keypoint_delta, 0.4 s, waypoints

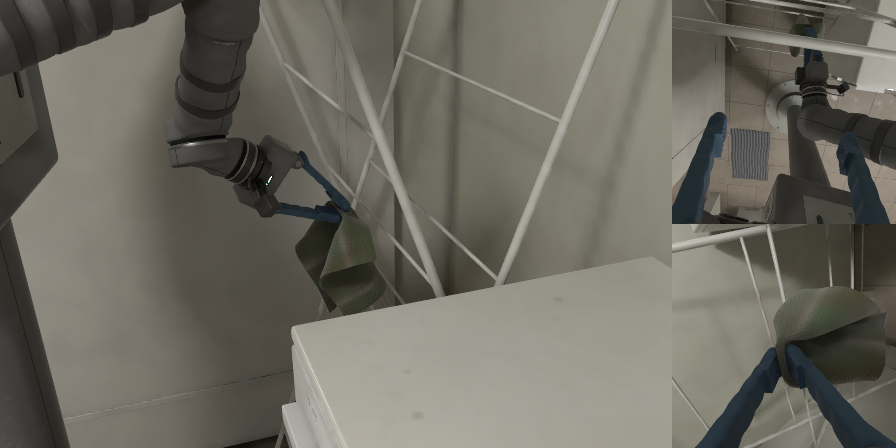R -15 415 975, 73 58 36, -58 81 -12, 4. L -173 70 982, 0 100 0, 26 0 -97, 124. Camera 1328, -2 41 91, 100 4 0

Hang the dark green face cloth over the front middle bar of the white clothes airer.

R614535538513482491521477494 L500500500
